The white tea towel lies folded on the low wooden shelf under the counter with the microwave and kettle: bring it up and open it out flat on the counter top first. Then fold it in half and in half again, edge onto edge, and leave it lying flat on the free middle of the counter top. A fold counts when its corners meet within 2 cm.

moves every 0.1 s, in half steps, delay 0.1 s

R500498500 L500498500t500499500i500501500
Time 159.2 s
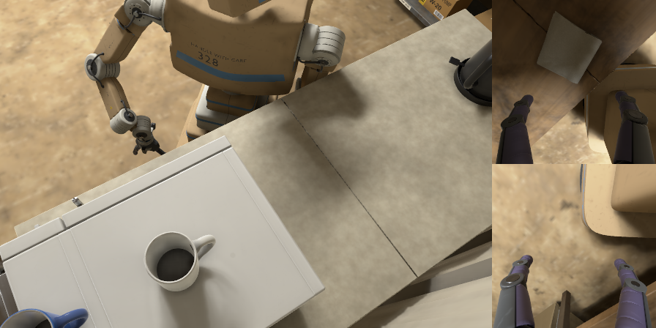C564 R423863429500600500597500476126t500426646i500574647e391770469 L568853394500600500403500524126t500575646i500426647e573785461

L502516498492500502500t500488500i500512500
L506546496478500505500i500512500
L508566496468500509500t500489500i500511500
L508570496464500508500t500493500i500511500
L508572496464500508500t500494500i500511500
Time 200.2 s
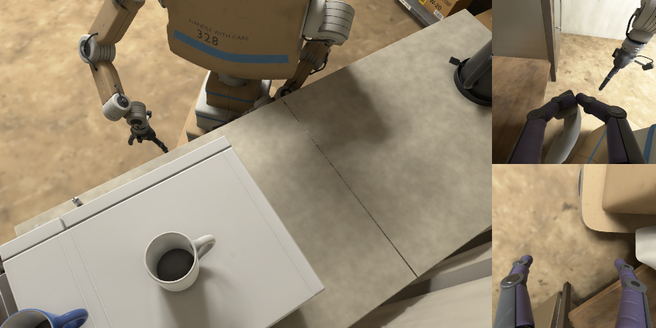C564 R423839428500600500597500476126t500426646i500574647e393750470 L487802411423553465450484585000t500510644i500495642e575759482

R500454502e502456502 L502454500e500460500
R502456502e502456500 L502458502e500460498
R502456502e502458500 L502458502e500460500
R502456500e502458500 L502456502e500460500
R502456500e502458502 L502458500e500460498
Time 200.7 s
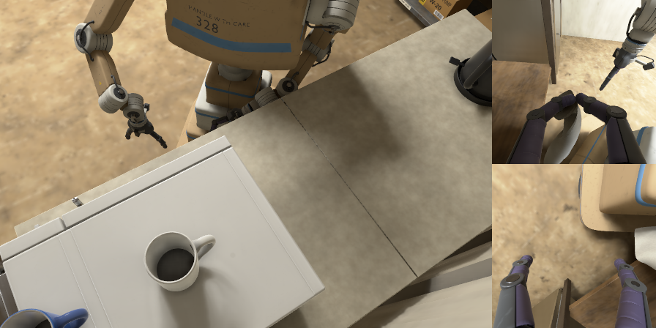C564 R423828429500600500597500476126t500426646i500574647e393738470 L488791411423553465450484585000t500510644i500495642e575748482

R502456500e502458502 L502458500e500460498
R502454500e502456502 L502454500e500458498
R502454502e502456500 L502452502e500458500
R502454502e500456500 L502454502e500458500
R500456500e502458500 L500458502e500460500
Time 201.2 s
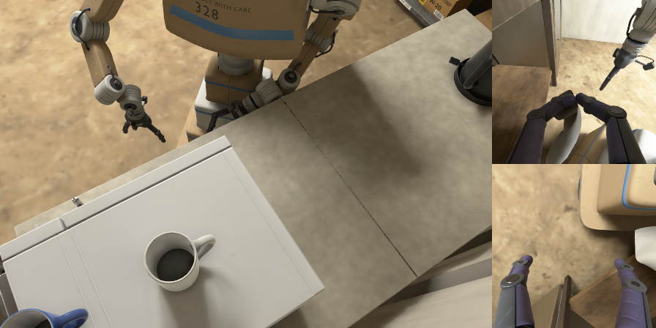C564 R423817429500600500597500476126t500426646i500574647e394727470 L488779411423553465450484585000t500510644i500495642e575737482

R500456500e502458502 L500458502e500458498
R502456502e502458502 L502454502e500458500
R502456502e500458500 L502454500e500458500
R502452502e500456500 L502452500e500458500
R502454502e500458500 L502456500e500460498
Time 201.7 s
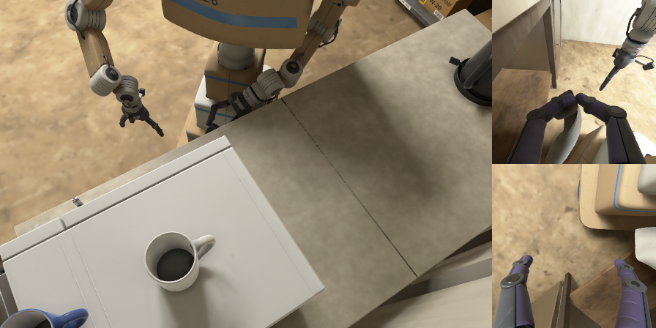C564 R423805429500600500597500476126t500426646i500574647e394715471 L487768411423553465450484585000t500510644i500495642e575726482

R502458500e502460500 L502458502e500460500
R502460502e502460500 L502460502e500460500
R502456502e502460500 L502458502e500460500
R502454502e500458500 L502454502e500460500
R502456500e502458500 L502456502e500458498
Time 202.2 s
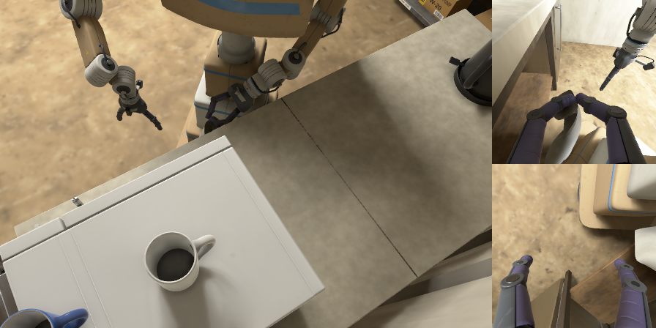C564 R423794429500600500597500476126t500426646i500574647e394704471 L488757411423553465450484585000t500510644i500495642e575715482

R502454500e502458500 L502456500e500458498
R502454500e502458500 L502454500e500458498
R502456502e500458500 L502456502e500458500
R502456502e500458500 L502456502e500458500
R500456502e500458500 L502458502e498458500
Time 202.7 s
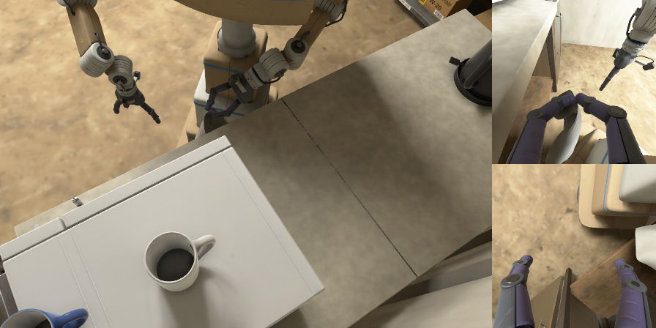C564 R423784429500600500597500476126t500426646i500574647e395693471 L488747411423553465450484585000t500510644i500495642e576704482

R500456500e502458500 L502456500e500458498
R502454500e502458500 L502454502502500500500e500458498
R502454500e502458500 L502454502e500458500
R502458502e502458500 L502458502e500458500
R502462502e502458500 L502462502e500458498
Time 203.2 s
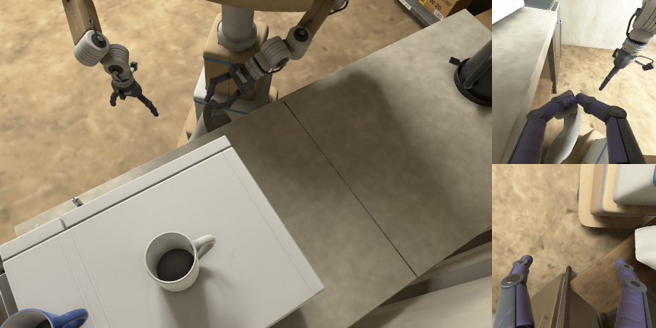C564 R423772429500600500597500476126t500426646i500574647e395682471 L488735412423553465450483585000t500510644i500495642e575693482

R502466502e504462500 L502468500e500460498
R502474500e502472500 L502474500e500470498
R502482500e502484500 L502482502e500482500
R502488502e500492500 L502488502e500492502
R502492502
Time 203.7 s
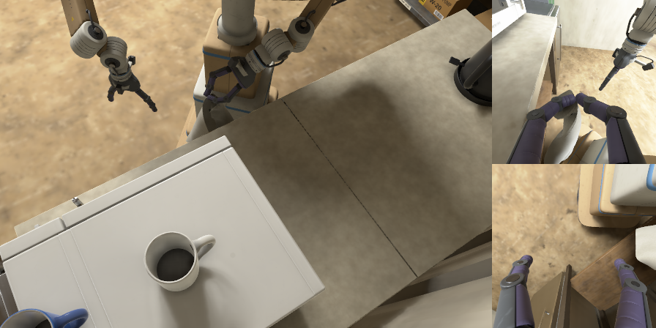C564 R423766429500600500597500476126t500426646i500574647e396674471 L487729412423553465450483585000t500510644i500495642e575684481

hold
hold
hold
hold
hold
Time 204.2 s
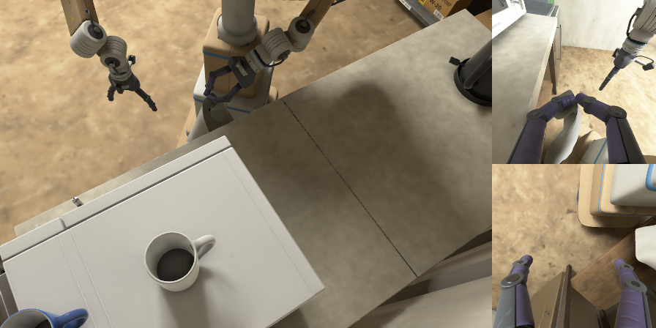C564 R423766429500600500597500476126t500426646i500574647e395673471 L487728411423553466450483585000t500510644i500495642e575684481

hold
Le483494511
Le467492519
R500494500498498500500t500510500i500490500 L500494502494504502500e473494515
R496486498494492500500t500512500i500488500 L496484500484512501500
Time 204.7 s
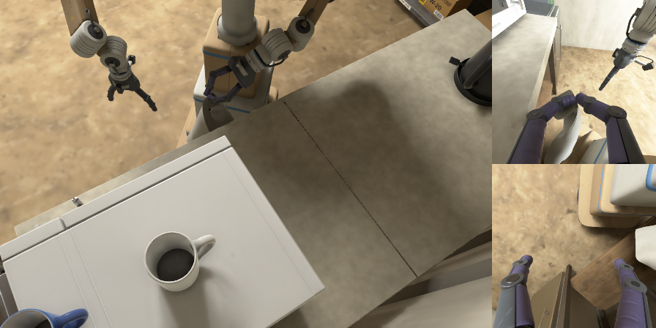C564 R423766429500600500597500476126t500426646i500573647e395673471 L487728411423553465451484585000t500510644i500495642e572683484

R494480494490486500500t500511500i500489500 L494476500476518501500
R494478494488484499500t500508499i500490499 L492472500474522503500
R494478494488484499500t500506500i500489500 L490470498474524501500
R494480494488484497500t500505500i500489500 L490472498478526495500
R492480494488484497500t500506500i500488500 L488470497482528489500
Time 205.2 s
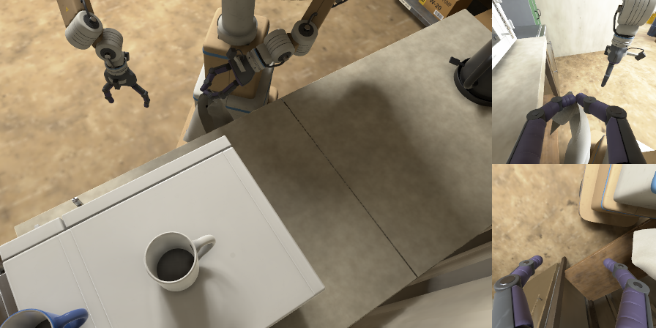C564 R421761427501600491599498489095t500443646i500554647e391670475 L485722411416546470467503595000t500510644i500495642e574684480

R492478494488486499500t500507500i500489500 L490470498485528487500
R492478494488486499500t500508500i500489500 L490470498483528485500
R494478494490484500500t500508500i500488500 L490470498481522483500
R494480494490484498500t500508500i500488500 L490470500479518481500
R494480494488486497500t500508500i500494500 L488470501479516479500
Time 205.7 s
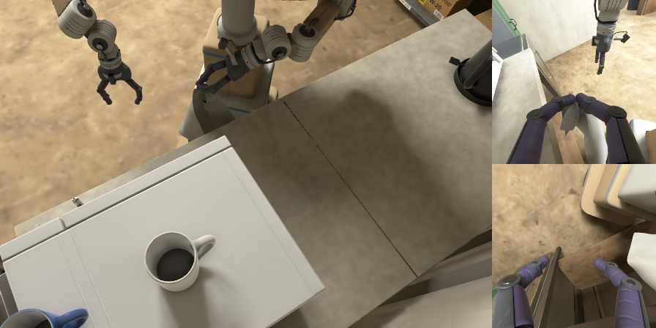C564 R419756424504598481600496504067t500454646i500537647e385666479 L481715411418554481491522597000t500510644i500495642e576688467

R492480494488486499500t500508500i500495500 L488470501477516479500
R494478494488484499500t500511500i500496500 L488468501475514481500
R492478494488484499500t500501499i500496499 L488470501475514485500
R494478494488484499500t500509498i500484496 L488472499475512485500
R494478492488484497500t500502500i500497500 L488470499473512485500
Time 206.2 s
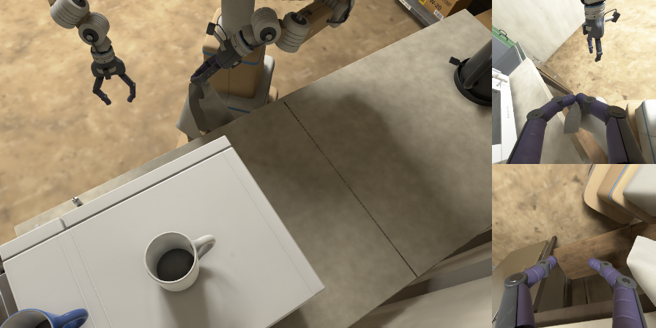C564 R416751422509596472598496518048t500464646i500529646e381662483 L478708410425563478510543590000t500510644i500495642e572688461

R492480494490486498500t500511498i500488497 L488470501473514487500
R492480494488486499500t500502501i500507502 L490470502473516487500
R492478492488484499500 L490470502473516487500
R492478494488484499500 L490472502472514489500
R492478492488484497500 L488470501472514489500
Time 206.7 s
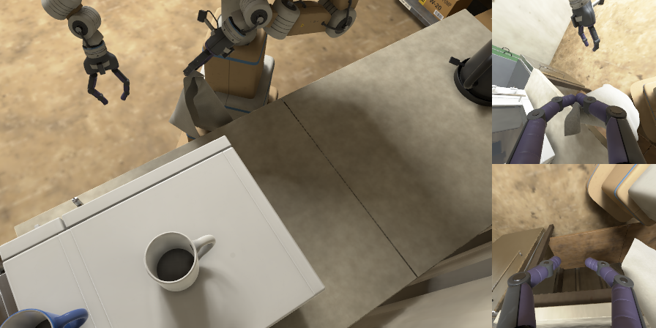C564 R414746420515592464595498532039t500471646i500527647e377657487 L474701410430566472528561574000t500510644i500496642e572689453

R494480494488486497500 L490472502472516489500
R494480494488486499500 L488472501475516487500
R494480494490484498500 L490474502475516487500
R496478490490482494500 L492474500475516487500
R501478488490482492500 L494476496475516487500
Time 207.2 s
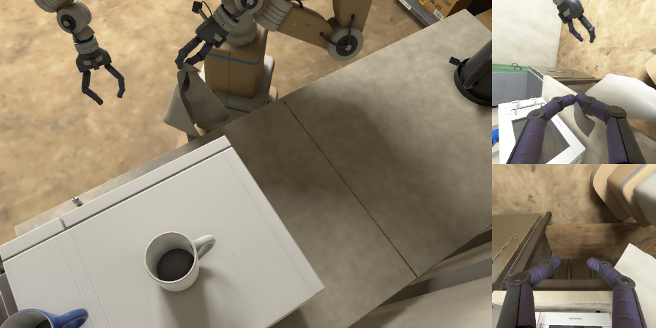C564 R412742417522588458589500546042t500470646i500529647e374652490 L471694409433566465544573552000t500510644i500496642e572684427

R503478488490482492500 L492476494475516487500
R501480488490482492500 L492478494477516487500
R501480488490482490500 L494478496477518487500
R501478488490482490500 L494476496477518487500
R503478488490482490500 L494476494477518487500
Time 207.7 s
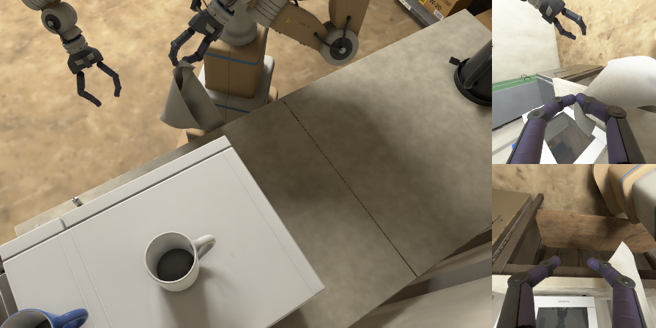C564 R412737414535582456581497559042t500470646i500529647e372649489 L469689407435565460558576529000t500510644i500496642e567680420

R501480488492482492500 L494478492479516485500
R501480488492482492500 L494476492479516483500i500524486
R503480488490480490500 L494476492477516483500
R503480488490482490500 L494476494477516483500
R503480488490482492500 L494476492477516483500
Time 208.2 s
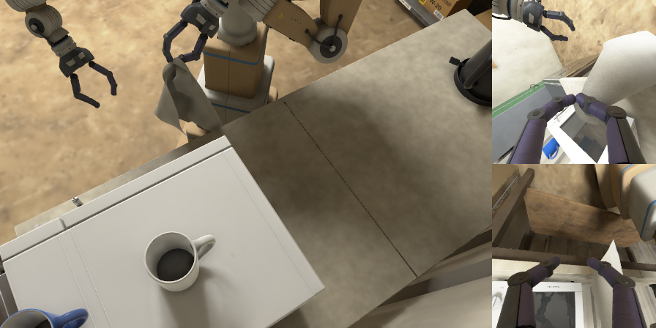C564 R412732410552574457568496574042t500470646i500529647e372648487 L466683404438565456573569501000t500510644i500496642e560680421

R503478488490482492500 L494476492479516483500
R503478486492482492500 L494476492479518483500
R503480488492482492500 L494476494481518485500
R503480488490482490500 L494476494481518487500
R503480488490480490500 L494476492478520489500e488492491
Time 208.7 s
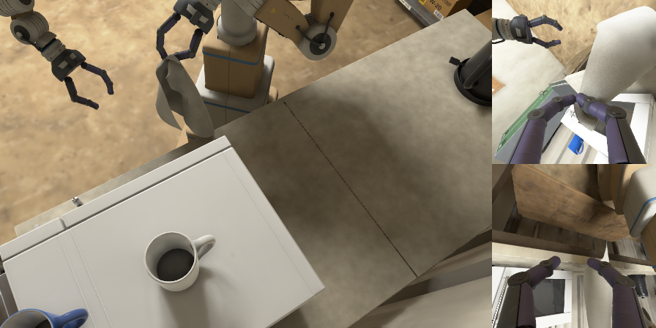C564 R413727406564566461554497584042t500470646i500529647e372648481 L464677402441566453580555476000t500510644i500496642e553678423

R503480486492480492500 L494476492476522489500e495492488
R503480486492482492500 L496478492478522491500e496494494
R502482490492486492500 L496480494482516493500e496496496
R502490496496492496500 L500488498490508498500t500479489i500525485e496496496
Le498498498
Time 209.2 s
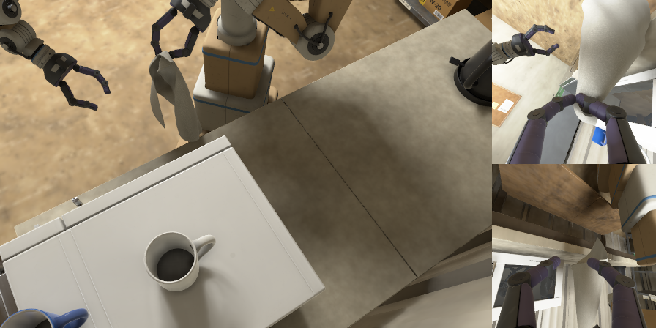C564 R413722403575557467541500591042t500470646i500529647e374649472 L462672399438562452578542454000t500510644i500496642e551677421

hold
L504498502500500500500
hold
L502498502
hold
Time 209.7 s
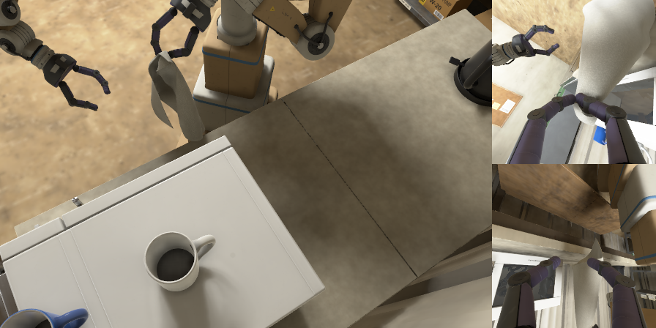C564 R413722403575557467540500592042t500470646i500529647e374648471 L462672399438562452578542453000t500510645i500496642e551677421

R504496502
R506494504 L504496504
R506492504
R504494504
hold
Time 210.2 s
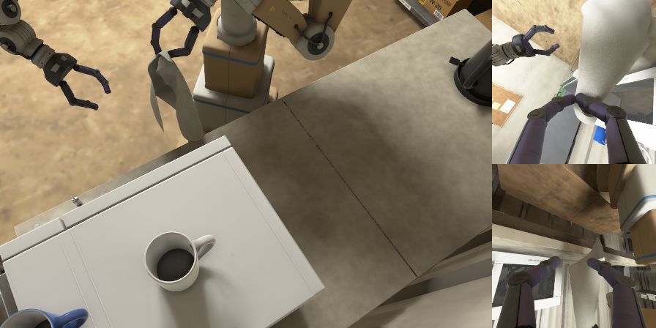C564 R413722403575557467540500591042t500470646i500529647e374648471 L462672400438562452578542453000t500510645i500496642e551677421

hold
hold
hold
hold
hold
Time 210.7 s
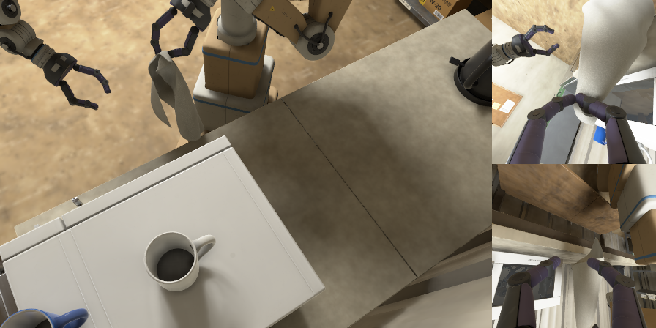C564 R413722403575557467540500591042t500470646i500529647e374648471 L462672400438562452578542453000t500510645i500496642e551677421

hold
hold
hold
hold
hold
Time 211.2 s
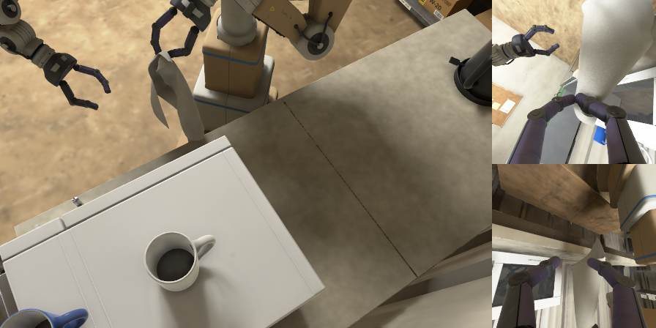C564 R413722403575557467540500591042t500470646i500529647e374648471 L462672400438562452578542453000t500510645i500496642e551677421

hold
hold
hold
hold
hold
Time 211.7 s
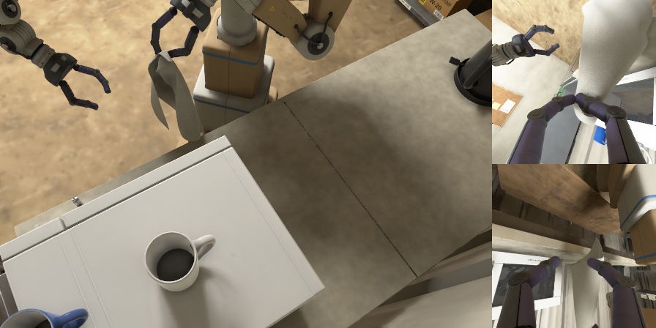C564 R413722403575557467540500591042t500470646i500529647e374648471 L462672400438562452578542453000t500510645i500496642e551677421

hold
hold
hold
hold
hold
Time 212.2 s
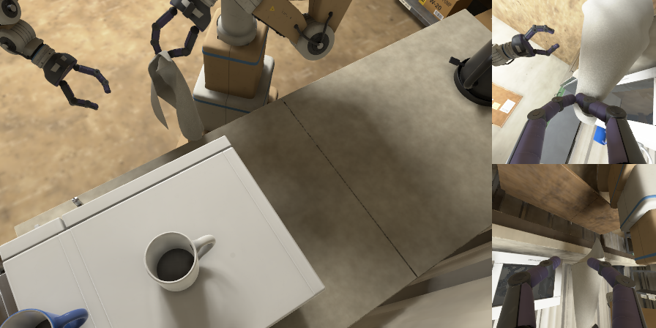C564 R413722403575557467540500591042t500470646i500529647e374648471 L462672400438562452578542453000t500510645i500496642e551677421

hold
hold
hold
hold
hold
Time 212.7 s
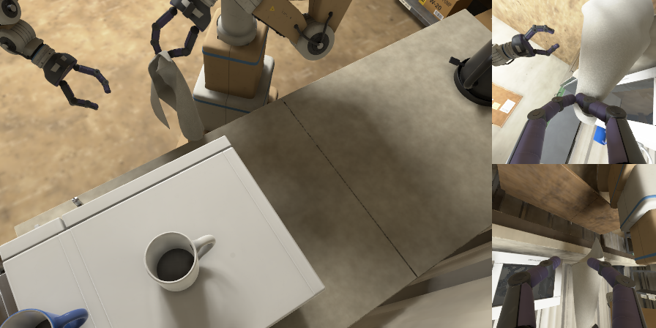C564 R413722403575557467540500591042t500470646i500529647e374648471 L462672400438562452578542453000t500510645i500496642e551677421

hold
hold
hold
hold
hold
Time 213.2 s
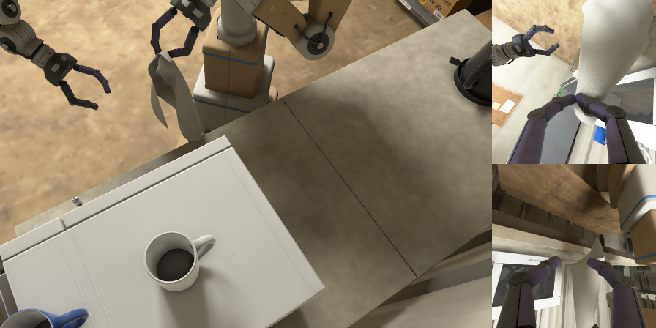C564 R413722403575557467540500591042t500470646i500529647e374648471 L462672400438562452578542453000t500510645i500496642e551677421

hold
hold
L504498502486514489500e498500500
L504498502473528479500e500500498
L504498502467534474500
L502496502467534474500e498498500
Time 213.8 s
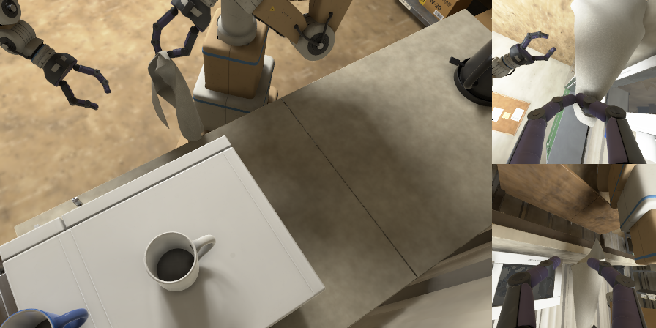C564 R413722403575557467540500591042t500470646i500529647e374648472 L462672400438562453576531442000t500510645i500496643e551677421

L502496502467532474500
L504498502467532474500
L504498502467532474500e500500500
L502498502469530477500
L502496500481520485500
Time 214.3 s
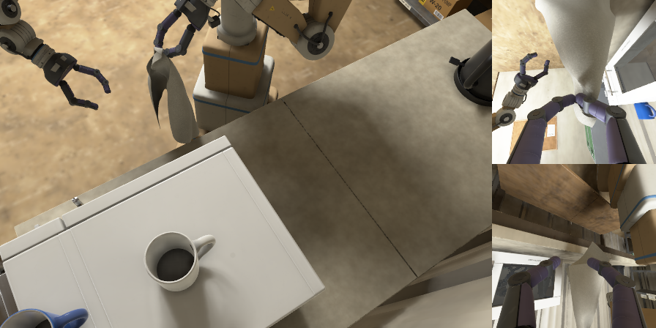C564 R413722403575557467540500591042t500470646i500529647e374648471 L462672400438563452554490417000t500510645i500496643e551677421

hold
hold
L504498502
hold
hold
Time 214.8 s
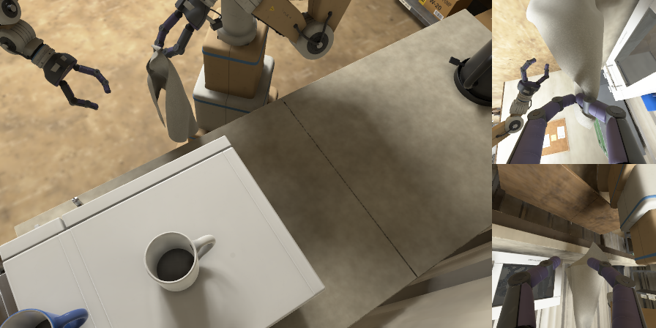C564 R413722403575557467540500591042t500470646i500529647e374648471 L462672400438563453548483414000t500510645i500496643e551677422

hold
hold
hold
hold
hold
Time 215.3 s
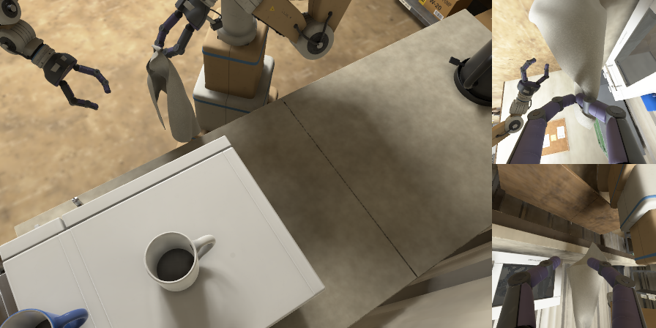C564 R413722403575557467540500591042t500470646i500529647e374648471 L462672400438563453549483414000t500510645i500496643e551677422

hold
hold
hold
hold
hold
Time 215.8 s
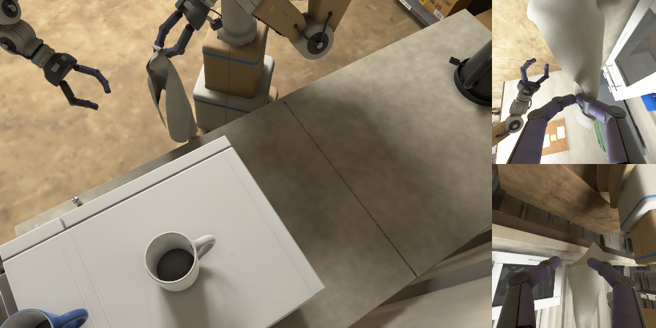C564 R413722403575557467540500591042t500470646i500529647e374648471 L462672400438563453549483414000t500510645i500496643e551677422

hold
hold
hold
hold
hold
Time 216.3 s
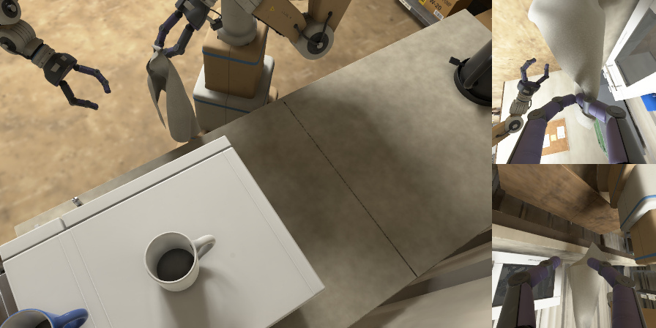C564 R413722403575557467540500591042t500470646i500529647e374648471 L462672400438563453549483414000t500510645i500496643e551677422

hold
hold
hold
hold
hold
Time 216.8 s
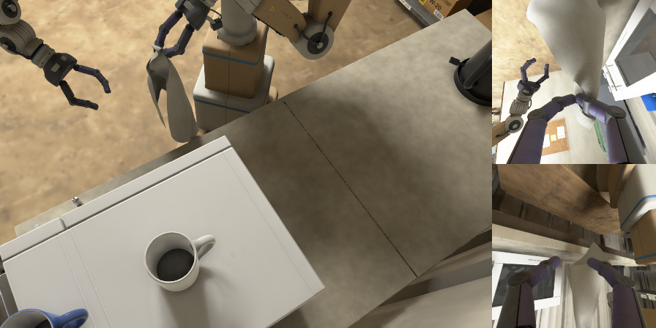C564 R413722403575557467540500591042t500470646i500529647e374648471 L462672400438563453549483414000t500510645i500496643e551677422

hold
hold
hold
hold
hold
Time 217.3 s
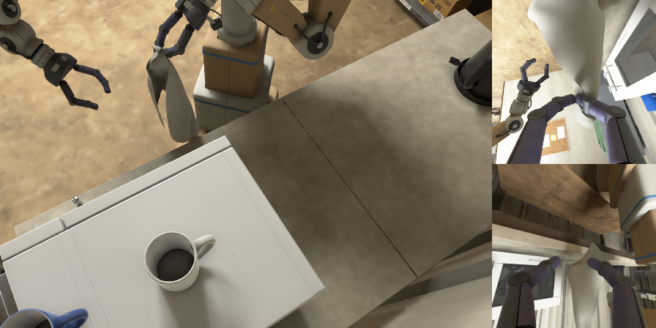C564 R413722403575557467540500591042t500470646i500529647e374648471 L462672400438563453549483414000t500510645i500496643e551677422

hold
hold
hold
hold
hold
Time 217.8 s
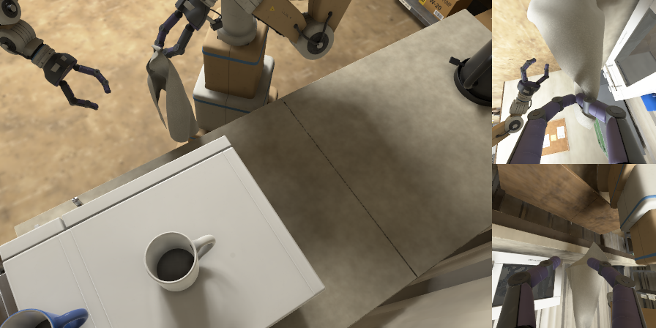C564 R413722403575557467540500591042t500470646i500529647e374648471 L462672400438563453549483414000t500510645i500496643e551677422

hold
hold
hold
hold
hold
hold
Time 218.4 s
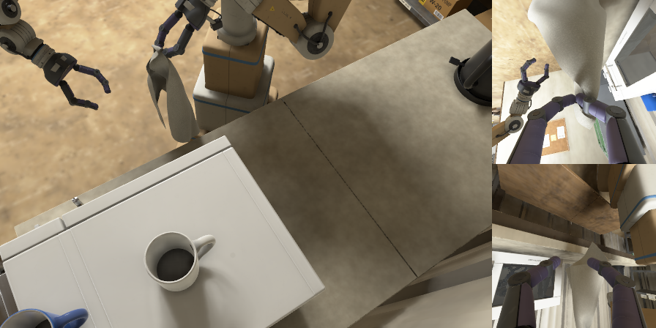C564 R413722403575557467540500591042t500470646i500529647e374648471 L462672400438563453549483414000t500510645i500496643e551677422

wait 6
R508494500 L524496495500496500500
R512492501 L545496488502492500500
R516490499 L557498485504490500500e530512503
R514490499 L555498485504488500500e528510501
R514490499 L555498485504488498500
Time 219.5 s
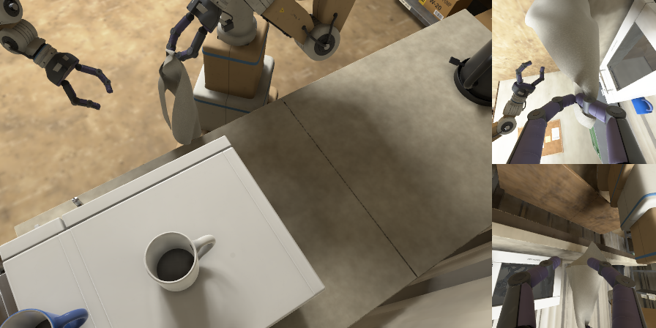C564 R415721402575557467540500592042t500470646i500529647e374648472 L471672397441564451553485417000t500510645i500496643e555679423

R514490499 L555498483504488498500
R514490501 L553498482504488496500
R516490501 L553500482504488496500
R526486497500500502500 L559510479506488494500
R536482494 L565520473506488492500
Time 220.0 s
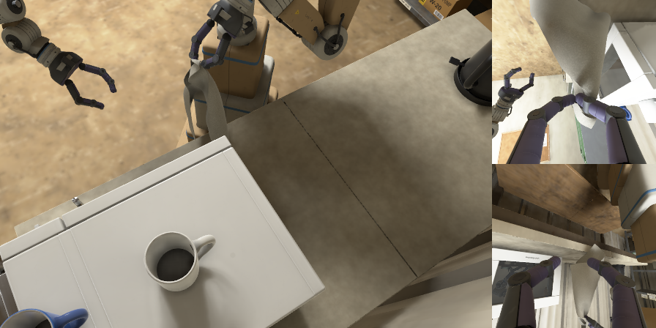C564 R418719402575558467540500591042t500470646i500529647e374648473 L485673391448567448561487422000t500510645i500496643e561682427

R542480492502500504500 L567524471506488490500
R542478492502500504500 L565524473506488490500
R542478492 L563526471506488490500
R542478492500500502500 L565526469506488492500
R542480492502500504500 L565526471506488492500
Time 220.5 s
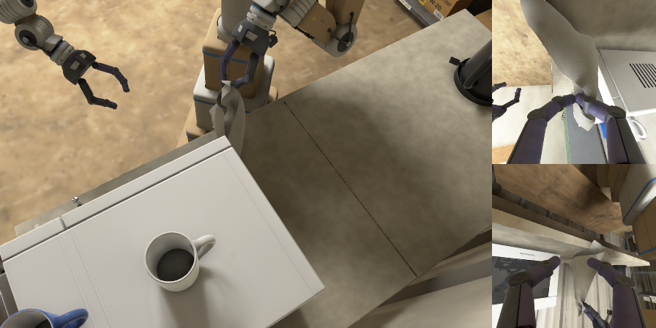C564 R428715399573560468540500592042t500470646i500529647e374649473 L500679384458574448567487427000t500510645i500496643e568685432

R542480492502500504500 L565528473506488492500
R549482490502500504500 L563536475506490494500
R550488490502500506500 L557544481506490496500
R552490490502500506500 L557550483504490494500
R552492490502500506500 L557548483504490494500
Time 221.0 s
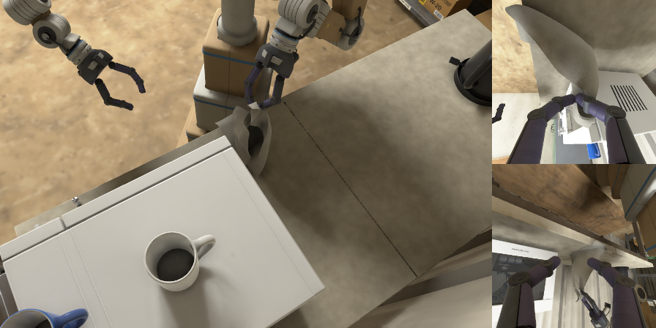C564 R439711396571563469540500591042t500470646i500529647e376650469 L516689377466579449573488433000t500510645i500496643e575687440

R555492489502500506500 L557548483506490494500
R555490489502500504500 L557550483508490494500i500526484
R554490490502500504500 L557550481506490494500
R552490490502500506500 L553548482506490494500
R552494490502500506500 L549544484508490494500
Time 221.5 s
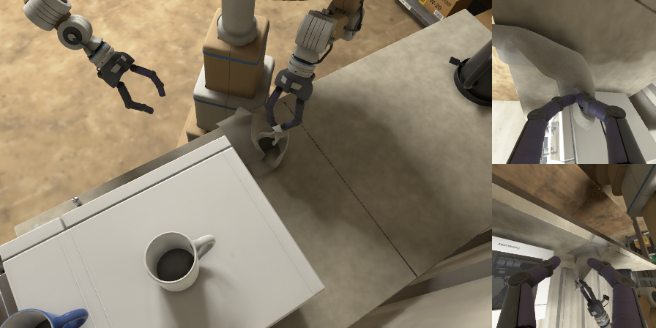C564 R454710393568567470540500591042t500470646i500529647e381654462 L533705371476584452579488439000t500510645i500496643e577688449

R549496490502500506500 L545536486508488496500
R547496490502500506500 L541534488508488498500
R548496492504500506500 L541534490508490498500
R548496492504500506500 L539536490508490496500
R547496490502500506500 L541536488508488496500
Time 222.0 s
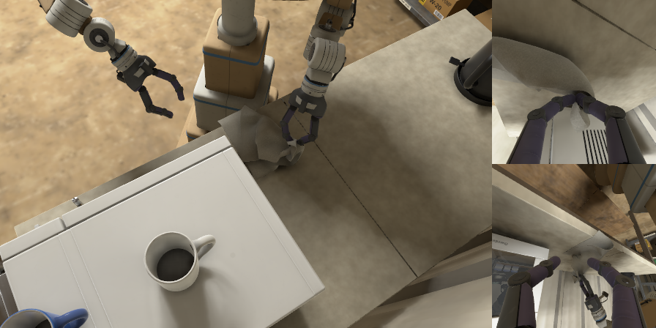C564 R467709390564572472540500592042t500470646i500529647e388656453 L544715367482589457584492446000t500510645i500495643e572689453

R547496490502500506500 L541534488508488496500
R544498492 L537532490508490498500
R530498495 L524520495504494498500
R510496500500500502500
hold
